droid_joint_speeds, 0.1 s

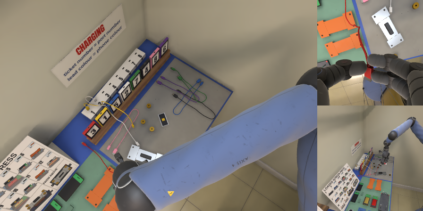R joints 8 125 -8 119 -72 28 -85, 498 -646 1083, 2 -3 -100, -92 -40 -1, 3, tips 0 -17 160, 15 5 160, -15 13 160. Torso joints 597. Base. Camera 427 -610 1880, -8 -35 -94, -98 19 1

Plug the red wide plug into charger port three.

[-0.08, 0.27, 0.18, -0.30, -0.05, 0.26, -0.57, 1.00, 0.000, 0.010, -0.003, 0.000, -0.014, -0.004, 0.000, -0.013, -0.005, 0.000, 0.000, 0.000, 0.00]
